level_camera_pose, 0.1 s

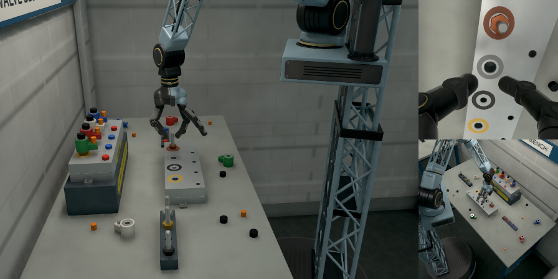R -131 532 1305, 0 100 0, 97 0 24, 25, tips 0 -25 176, 30 113 165, 0 23 178, -30 113 166. Base. Camera 684, 0 39 92, 100 -1 0
R467633576500600500597500524025t500500500i500500500m500500500r500500500 B500500500

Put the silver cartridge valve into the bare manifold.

R468633563500600500577500564026t500499500i500510493r500511492
